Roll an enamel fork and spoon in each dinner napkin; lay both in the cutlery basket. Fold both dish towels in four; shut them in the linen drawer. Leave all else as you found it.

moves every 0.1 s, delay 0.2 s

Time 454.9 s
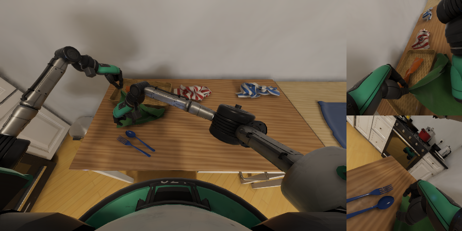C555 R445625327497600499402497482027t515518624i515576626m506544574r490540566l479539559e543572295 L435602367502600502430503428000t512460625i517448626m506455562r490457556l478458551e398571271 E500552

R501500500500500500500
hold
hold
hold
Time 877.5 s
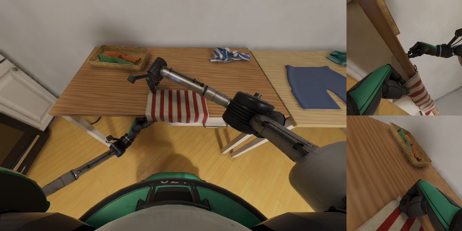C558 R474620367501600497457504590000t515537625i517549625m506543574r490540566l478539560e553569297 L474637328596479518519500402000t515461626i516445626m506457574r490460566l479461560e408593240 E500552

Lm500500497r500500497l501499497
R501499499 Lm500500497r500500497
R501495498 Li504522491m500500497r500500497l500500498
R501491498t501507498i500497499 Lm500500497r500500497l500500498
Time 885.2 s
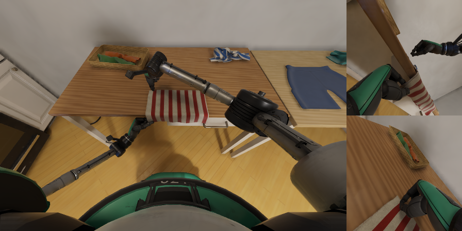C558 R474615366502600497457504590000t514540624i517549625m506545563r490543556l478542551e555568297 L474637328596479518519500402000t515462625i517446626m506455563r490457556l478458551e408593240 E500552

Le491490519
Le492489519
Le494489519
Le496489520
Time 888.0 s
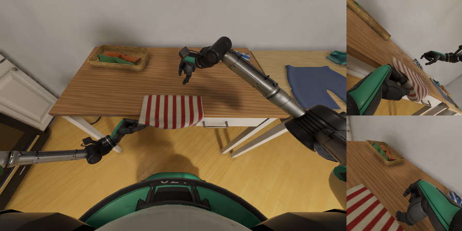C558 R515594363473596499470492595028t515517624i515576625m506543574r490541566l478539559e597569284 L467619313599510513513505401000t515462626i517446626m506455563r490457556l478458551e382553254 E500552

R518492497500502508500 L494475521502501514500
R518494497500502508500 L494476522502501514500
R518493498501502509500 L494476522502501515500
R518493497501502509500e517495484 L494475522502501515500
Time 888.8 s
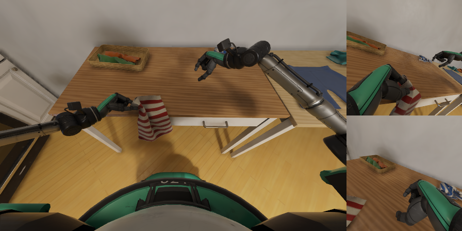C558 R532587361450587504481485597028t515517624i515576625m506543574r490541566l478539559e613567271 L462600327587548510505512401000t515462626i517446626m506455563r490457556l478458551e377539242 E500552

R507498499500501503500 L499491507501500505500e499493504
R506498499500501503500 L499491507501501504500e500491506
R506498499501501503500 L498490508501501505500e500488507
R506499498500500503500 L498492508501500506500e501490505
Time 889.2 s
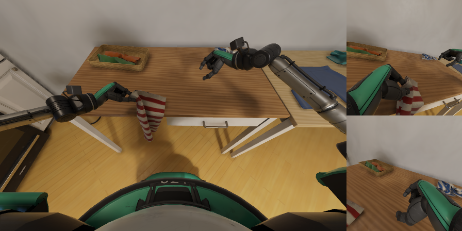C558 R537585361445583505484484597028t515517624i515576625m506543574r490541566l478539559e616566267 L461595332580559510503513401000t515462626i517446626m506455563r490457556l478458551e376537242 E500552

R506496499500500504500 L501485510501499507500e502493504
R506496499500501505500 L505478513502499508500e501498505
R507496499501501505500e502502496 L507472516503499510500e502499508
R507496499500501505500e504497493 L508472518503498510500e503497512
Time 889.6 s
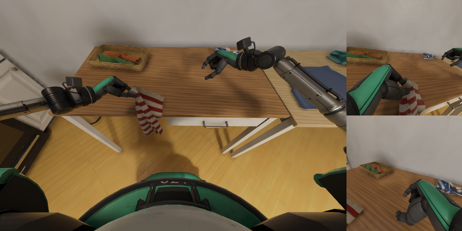C558 R539584360441580505485483597028t515517624i515576625m506543574r490541566l478539559e617565264 L460591335575565511502515401000t515462626i517446626m506455563r490457556l478458551e377532244 E500552

R507494500500500505500 L508471519503498510500
R507496499500500505500 L507472519503498510500
R507498499501501505500 L507472520503498510500
R507497500501501506500 L507472520503497510500
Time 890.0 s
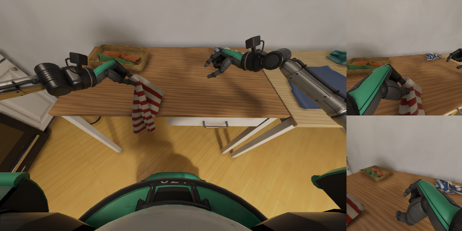C558 R542582360435576506488481597028t515517624i515576625m506543574r490541566l478539559e619564262 L463580343566574515502519402000t515462626i517446626m506455563r490457556l478458551e378531249 E500552

R507497499500500506500 L507472521503497510500
R507496500500500505500 L508472520503498510500
R507496500500501505500 L508473520503498510500
R507497500500501505500 L507473519503498510500
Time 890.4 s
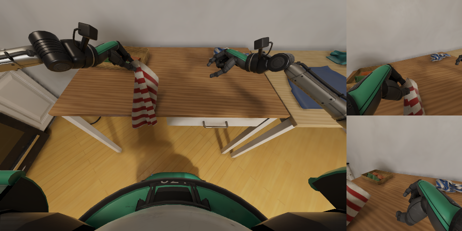C558 R544581360429570507490480597028t515517624i515576625m506543574r490541566l478539559e621564259 L465569351554582520502523403000t515462626i517446626m506455563r490457556l478458551e381525257 E500552

R504497499500501505500 L508472515504498509500e512481516
L510469509504498507500e511482512
R498498499500501503500 L511467506504497506500e511481510
R498498500500501503500 L511468505504497505500e511482509
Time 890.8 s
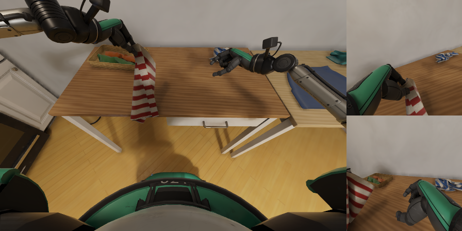C558 R547579360425565508493479598028t515517624i515576625m506543574r490541566l478539559e621564257 L468558359541588525501527404000t515462626i517446626m506455563r490457556l478458551e385518265 E500552

R498497500500501503500 L511466506505498506500
R498499500500501503500 L511468506504498506500
R498499500500501503500 L511468505504498506500
R498498500500501503500 L511468506504498505500
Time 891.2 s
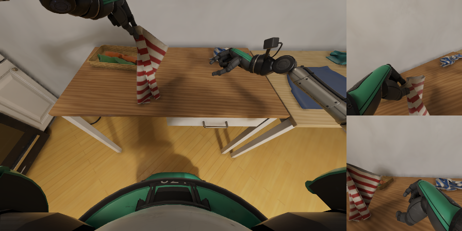C558 R546579360422562509495479598028t515517624i515576625m506543574r490541566l478539559e621565257 L472545362533589531502532405000t515462626i517446626m506455563r490457556l478458551e390511269 E500552

R498497500500501503500 L511468505504498506500
R498498500500501503500 L512468505504498506500e517479506
R498498500500501502500 L512468505505498506500
R498498499500501502500 L511469505505498505500
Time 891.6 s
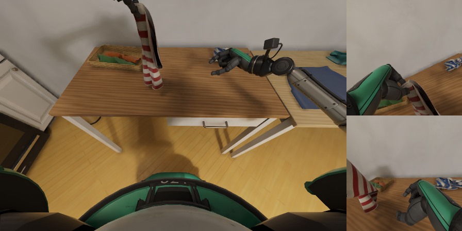C558 R545578360420559510497479598028t515517624i515576625m506543574r490541566l478539559e621566256 L476532365525590537502537407000t515462625i517446626m506455563r490457556l478458551e396504273 E500552

R499498499500501502500 L507479504503498504500
L503490502
L500499500
hold
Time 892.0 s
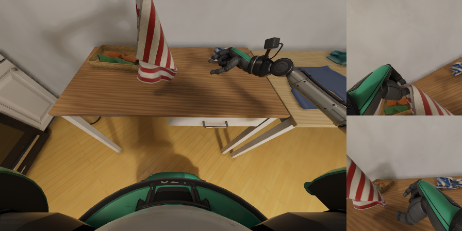C558 R544577360418556511499479598028t515517624i515576625m506543574r490541566l478539559e621566256 L480520367517589542501543410000t515462625i517446626m506455563r490457556l478458551e402497275 E500552

hold
hold
hold
hold
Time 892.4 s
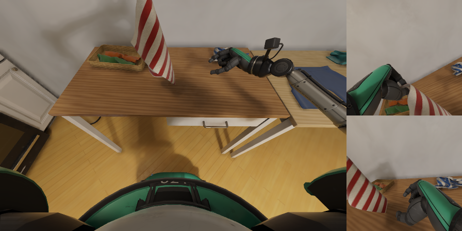C558 R544577360418556511499479598028t515517624i515576625m506543574r490541566l478539559e621566256 L480520367516589542501543410000t515462625i517446626m506455563r490457556l478458551e402497275 E500552

hold
hold
hold
hold
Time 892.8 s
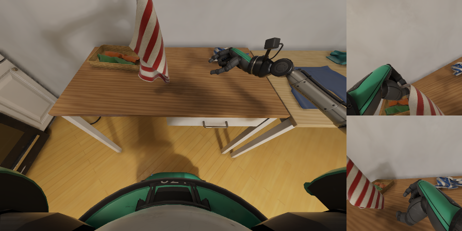C558 R544577360418556511499479598028t515517624i515576625m506543574r490541566l478539559e621566256 L480520367516589542501543410000t515462625i517446626m506455563r490457556l478458551e402497275 E500552

hold
hold
hold
hold
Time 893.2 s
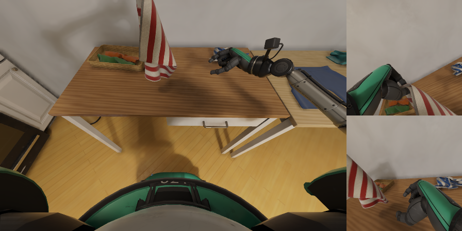C558 R544577360418556511499479598028t515517624i515576625m506543574r490541566l478539559e621566256 L480520367516589542501543410000t515462625i517446626m506455563r490457556l478458551e402497275 E500552

hold
hold
hold
hold
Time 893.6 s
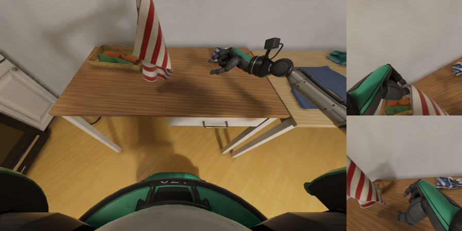C558 R544577360418556511499479598028t515517624i515576625m506543574r490541566l478539559e621566256 L480520367516589542501543410000t515462625i517446626m506455563r490457556l478458551e402497275 E500552

hold
hold
hold
hold
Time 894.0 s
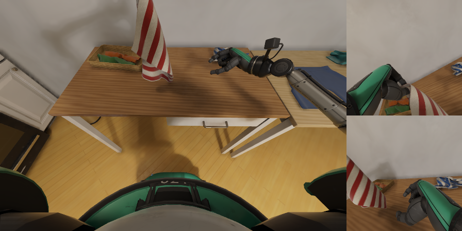C558 R544577360418556511499479598028t515517624i515576625m506543574r490541566l478539559e621566256 L480520367516589542501543410000t515462625i517446626m506455563r490457556l478458551e402497275 E500552

hold
hold
hold
hold
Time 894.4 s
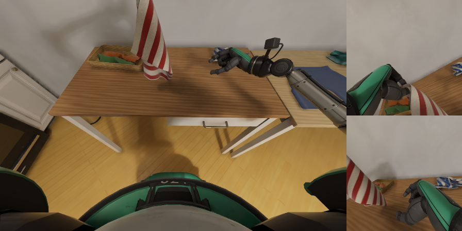C558 R544577360418556511499479598028t515517624i515576625m506543574r490541566l478539559e621566256 L480520367516589542501543410000t515462625i517446626m506455563r490457556l478458551e402497275 E500552

hold
hold
hold
hold
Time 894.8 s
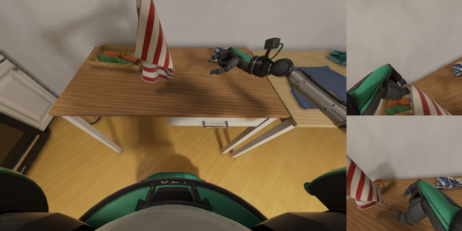C558 R544577360418556511499479598028t515517624i515576625m506543574r490541566l478539559e621566256 L480520367516589542501543410000t515462625i517446626m506455563r490457556l478458551e402497275 E500552

hold
hold
hold
hold
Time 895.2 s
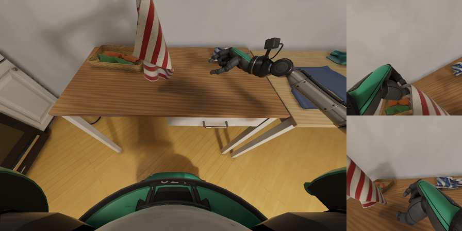C558 R544577360418556511499479598028t515517624i515576625m506543574r490541566l478539559e621566256 L480520367516589542501543410000t515462625i517446626m506455563r490457556l478458551e402497275 E500552

hold
hold
hold
hold
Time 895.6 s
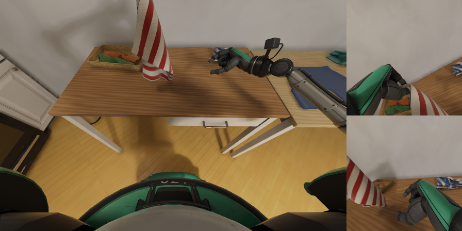C558 R544577360418556511499479598028t515517624i515576625m506543574r490541566l478539559e621566256 L480520367516589542501543410000t515462625i517446626m506455563r490457556l478458551e402497275 E500552

hold
hold
hold
hold
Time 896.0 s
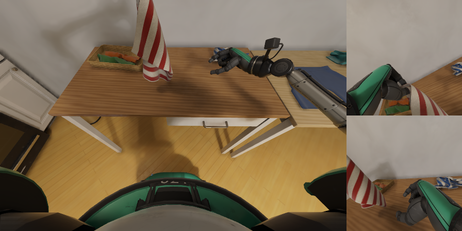C558 R544577360418556511499479598028t515517624i515576625m506543574r490541566l478539559e621566256 L480520367516589542501543410000t515462625i517446626m506455563r490457556l478458551e402497275 E500552

hold
hold
hold
hold
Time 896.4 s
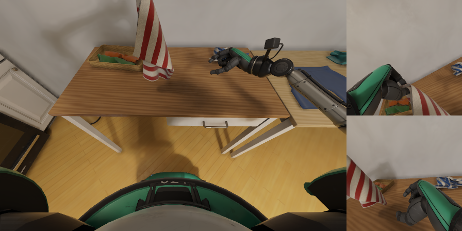C558 R544577360418556511499479598028t515517624i515576625m506543574r490541566l478539559e621566256 L480520367516589542501543410000t515462625i517446626m506455563r490457556l478458551e402497275 E500552

hold
hold
hold
hold
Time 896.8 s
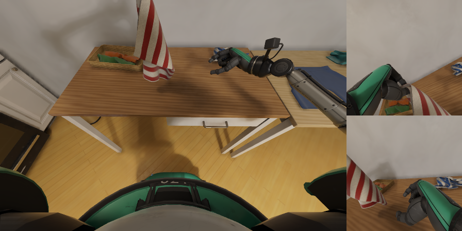C558 R544577360418556511499479598028t515517624i515576625m506543574r490541566l478539559e621566256 L480520367516589542501543410000t515462625i517446626m506455563r490457556l478458551e402497275 E500552

hold
hold
hold
hold
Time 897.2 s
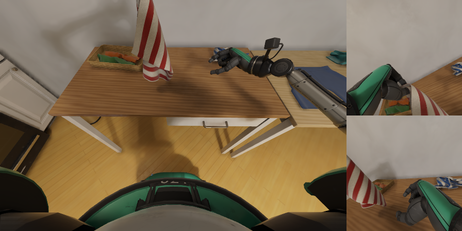C558 R544577360418556511499479598028t515517624i515576625m506543574r490541566l478539559e621566256 L480520367516589542501543410000t515462625i517446626m506455563r490457556l478458551e402497275 E500552

hold
hold
hold
hold
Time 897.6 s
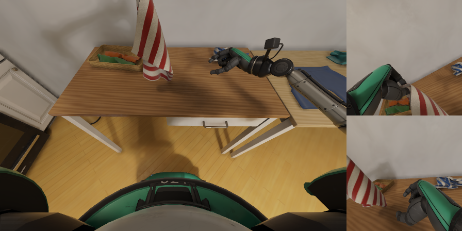C558 R544577360418556511499479598028t515517624i515576625m506543574r490541566l478539559e621566256 L480520367516589542501543410000t515462625i517446626m506455563r490457556l478458551e402497275 E500552

hold
hold
hold
hold
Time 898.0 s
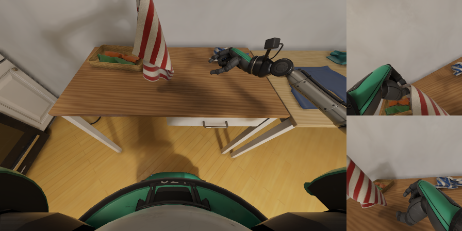C558 R544577360418556511499479598028t515517624i515576625m506543574r490541566l478539559e621566256 L480520367516589542501543410000t515462625i517446626m506455563r490457556l478458551e402497275 E500552

hold
hold
hold
hold
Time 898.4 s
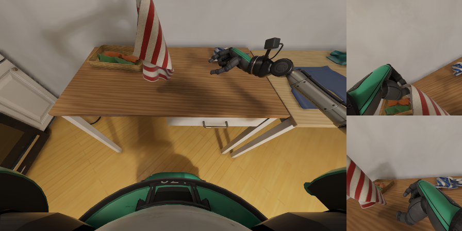C558 R544577360418556511499479598028t515517624i515576625m506543574r490541566l478539559e621566256 L480520367516589542501543410000t515462625i517446626m506455563r490457556l478458551e402497275 E500552

hold
hold
hold
hold
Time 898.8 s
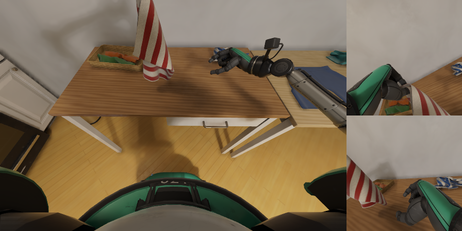C558 R544577360418556511499479598028t515517624i515576625m506543574r490541566l478539559e621566256 L480520367516589542501543410000t515462625i517446626m506455563r490457556l478458551e402497275 E500552

hold
hold
hold
hold
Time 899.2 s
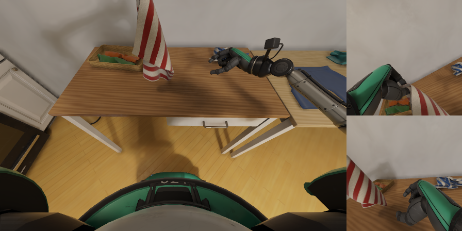C558 R544577360418556511499479598028t515517624i515576625m506543574r490541566l478539559e621566256 L480520367516589542501543410000t515462625i517446626m506455563r490457556l478458551e402497275 E500552

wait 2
R499499499501500500500
R496497494507500498500 L501499501500498500500
R492495489513500495500 L501499501500496500500
R491495486516500494500 L502499501500495500500
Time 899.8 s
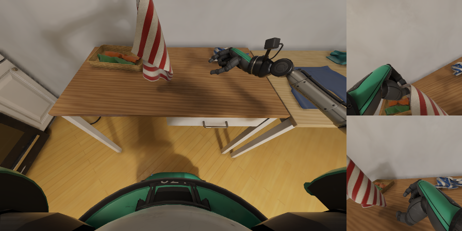C558 R544577360418556512499479598028t515517624i515576625m506543574r490541566l478539559e621566255 L480520367516589542501543410000t515462625i517446626m506455563r490457556l478458551e402497275 E500552

R491494486517500494500 L502500502500495500500
R490495486517500494500 L503500503500495500500
R490495486517500494500 L502500503500495500500
R490495486517500495500 L503500502500495500500
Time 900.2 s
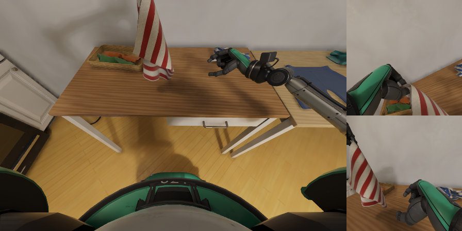C558 R541575356422558524497459591028t515517624i515576625m506543574r490541566l478539559e623564251 L481520368514589543507543410000t515462625i517446626m506455563r490457556l478458551e405495277 E500552

R490495486517499495500 L502500501500494500500
R490495486517499494500 L502499501500495500500
R491495487517500494500 L502499502500495500500
R492495487517500495500 L502499503500495500500e510493502
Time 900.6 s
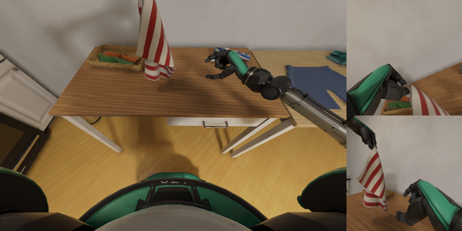C558 R537573350427557538493439579028t515517624i515576625m506543574r490541566l478539559e623567245 L482520369511589544514543411000t515462625i517446626m506455563r490457556l478458551e408494278 E500552

R491495486517500495500 L503500503500495500500
R490495487517500494500 L503499502501494500500
R489495489516500494500 L503500502501494500500
R486495491514501491500 L503500502500494500500
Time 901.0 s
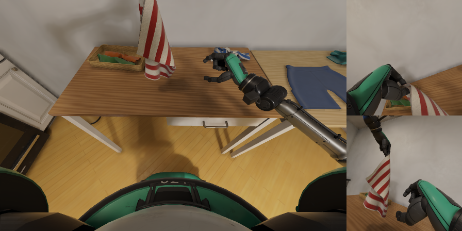C558 R534571345431552551487422561028t515517624i515576625m506543574r490541566l478539559e620573239 L482520370508589545520542412000t515462625i517446626m506455563r490457556l478458551e412492280 E500552

R484496492512503488500 L503500502500495500500
R482496493511505486500 L503499502500494500500
R482497494510505486500 L503499502500494500500
R481496495510504486500 L504500502500494500500
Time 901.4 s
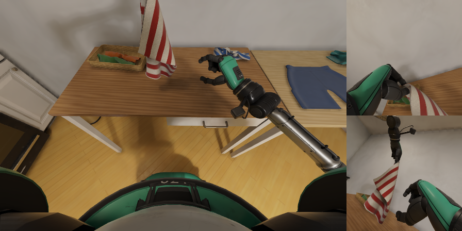C558 R529569342439548563478413545028t515517624i515576625m506543574r490541566l478539559e615581236 L483520371504589546527543414000t515462625i517446626m506455563r490457556l478458551e415490281 E500552

R481496495511504486500 L504500502500494500500
R481497496511504486500 L504500503500494500500
R481498496510504486500 L504500503500494500500
R481497496510505486500 L504500502500494500500
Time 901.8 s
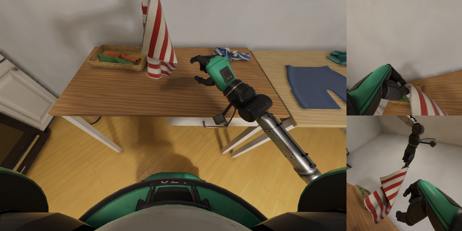C558 R522567340453548574463413533028t515517624i515576625m506543574r490541566l478539559e604591235 L485520372500589546535543417000t515462625i517446626m506455563r490457556l478458551e420489283 E500552

R481496495511505487500 L504499502500494500500
R481496495511504487500 L504499503500495500500
R481497495511504486500 L504499503500494500500
R481497496511504486500 L504499502500494500500
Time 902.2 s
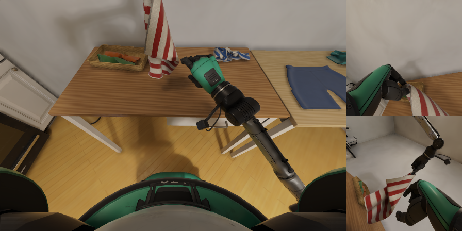C558 R515566339468544584448418523028t515517624i515576625m506543574r490541566l478539559e594597235 L486520373496589545542543420000t514462625i517446626m506455563r490457556l478458551e425489285 E500552

R481497497509505486500 L504499502500494501500
R481496499505506485500 L503499502501495500500
R482495501501507484500 L504500501500495500500
R482495503499508483500 L504500500500495500500
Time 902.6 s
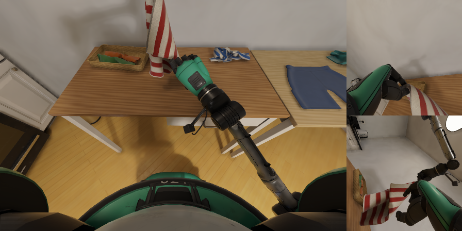C558 R507565337482536592434427515028t515517624i515576625m506543574r490541566l478539559e586601236 L488520374492589545548543423000t514462625i517446626m506455563r490457556l478458551e431488287 E500552

R482495504498508483500 L504500500500496500500e512497501
R482495504498508484500 L504500501500496500500
R482494504498508484500e473497531 L504499501500496500500
R482495505498508483500e479493537 L504500500500495500500
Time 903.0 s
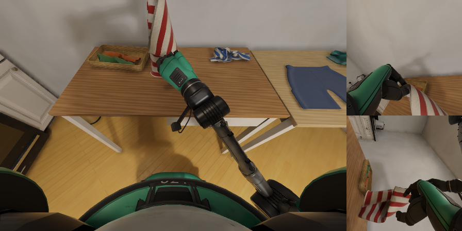C558 R501563339501538593420444523028t515517624i515576625m506543574r490541566l478539559e574604245 L489520375490589544553543427000t514462625i517446626m506455563r490457556l478458551e435488288 E500552

R483495505498508483500e482488541 L504500500500495500500
R483496505498509483500e481486540 L504500501500495500500
R482495504498509484500e480483539 L504499501500496500500
R482495505498508484500e479481537 L504499501500496500500
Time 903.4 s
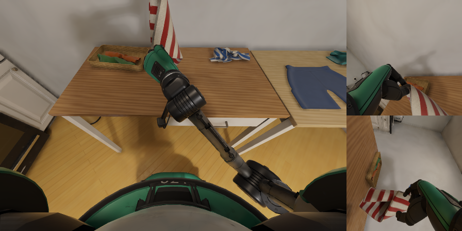C558 R494561341521537591413465534028t515517624i515576625m506543574r490541566l478539559e565601259 L491521375487589543558542431000t514462625i517446626m506455563r490457556l478458551e440488289 E500552

R483496505498508484500e476481531 L503499501501496500500
R482496506498508483500e475479528 L504500500500495500500
R482496505499508484500e477477526 L504499500500495500500
R489497503499505490500e486484518
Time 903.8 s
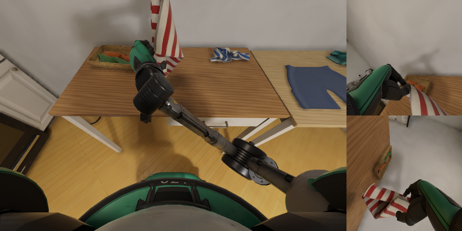C558 R488559342540532586412487546028t515517624i515576625m506543574r490541566l478539559e555594274 L492520375484589543562543434000t514462625i517446626m506455563r490457556l478458551e444488290 E500552

R496499501
hold
hold
hold
